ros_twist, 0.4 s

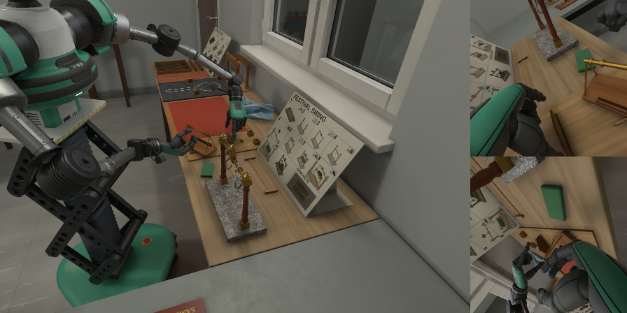R 345 198 147, 54 76 37, 25 27 -93, 23, tips 15 28 124, 24 66 125, 7 66 125, -10 40 66, -22 39 59. L 469 381 68, -18 -9 -98, -45 89 0, 72, tips 15 12 123, 15 -106 124, 6 -44 75, -10 -40 66, -21 -39 59. Base. Camera 643 -688 697, -12 81 -58, 99 15 1

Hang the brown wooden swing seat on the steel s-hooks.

right_twist: {linear: {x: -0.035, y: 0.111, z: -0.001}, angular: {x: 0.40, y: 0.23, z: 0.19}}
right_gripper: {position: 0.023}
right_thumb: {thumb_x: 0.000, thumb_y: 0.000, thumb_z: 0.000}
right_index: {index_x: 0.000, index_y: 0.000, index_z: 0.000}
right_middle: {middle_x: 0.000, middle_y: 0.000, middle_z: 0.000}
right_ring: {ring_x: 0.000, ring_y: 0.000, ring_z: 0.000}
right_little: {little_x: 0.000, little_y: 0.000, little_z: 0.000}
left_twist: {linear: {x: 0.000, y: 0.000, z: 0.000}, angular: {x: 0.00, y: 0.00, z: 0.00}}
left_gripper: {position: 0.072}
left_thumb: {thumb_x: 0.000, thumb_y: 0.000, thumb_z: 0.000}
left_index: {index_x: 0.000, index_y: 0.000, index_z: 0.000}
left_middle: {middle_x: 0.000, middle_y: 0.000, middle_z: 0.000}
left_ring: {ring_x: 0.000, ring_y: 0.000, ring_z: 0.000}
left_little: {little_x: 0.000, little_y: 0.000, little_z: 0.000}
cmd_vel: {linear: {x: 0.000, y: 0.000}, angular: {z: 0.000}}
